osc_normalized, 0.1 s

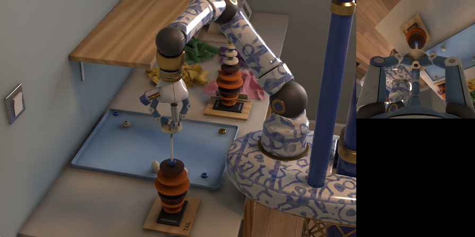R 339 258 332, 0 1 -100, 50 -87 -1, 16, tips 0 -16 132, 14 9 132, -13 8 132. Base. Camera -99 1492 1184, 27 -80 -54, -95 -32 -1

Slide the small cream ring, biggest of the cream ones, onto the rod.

[0.004, 0.002, -0.010, 0.000, 0.000, 0.000, 0.99, 0.000, 0.000, 0.000, 0.000, 0.000, 0.000, 0.000, 0.000, 0.000, 0.000, 0.000, 0.000]
